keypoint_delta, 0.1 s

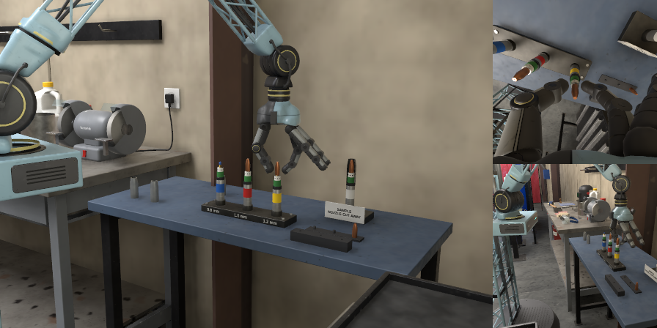R 87 291 1377, 0 100 -1, 96 0 -28, 21, tips 0 -23 176, 30 125 157, 0 21 178, -30 124 157. Camera 449, 0 20 98, 100 0 0

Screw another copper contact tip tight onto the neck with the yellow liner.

R487500506505500499496501502t500501500i500500500m500500501r500500500
